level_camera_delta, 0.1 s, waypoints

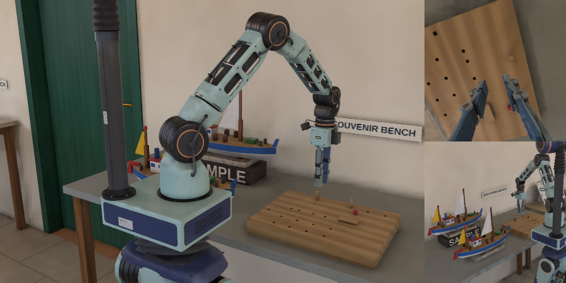R 361 505 1369, -1 100 0, 61 1 79, 33. Base. Camera 609, 0 26 97, 100 1 0

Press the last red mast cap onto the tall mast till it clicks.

R540513472500505499499 B500500500
